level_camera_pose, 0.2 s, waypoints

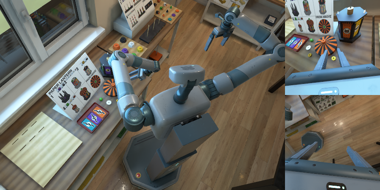R 584 1015 984, 0 100 0, 91 0 42, 128. L 10 1390 945, -76 65 1, 8 9 99, 39. Base. Camera 1490, 8 87 49, 100 -9 0
R646754496500600500591500542128 L503847486424565501508509599039 B500500500

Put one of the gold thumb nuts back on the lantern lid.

L508859484417556501504504600039
